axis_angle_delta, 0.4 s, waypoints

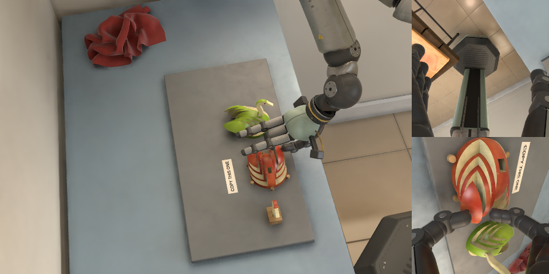R 225 -491 51, 38 -42 -82, 63 -53 56, 20, tips 0 -20 128, 23 102 129, 0 18 131, -23 101 131. L 485 -19 333, 0 0 -100, 0 -100 0, 126, tips 0 76 145, 23 -74 147, 0 -74 147, -23 -74 147. Base. Camera 883 -119 1270, -41 -36 -84, -57 82 -8

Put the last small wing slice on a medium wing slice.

right position: 0.5 -0.4 0.0; rotation: -0.35 -0.93 -0.03 0.2; gripper: 2.0; thumb: 0.0 0.0 0.0; middle: 0.0 0.0 0.0; ring: 0.0 0.2 -0.2
left position: 0.0 0.0 0.0
base: 0.0 0.0 0.0
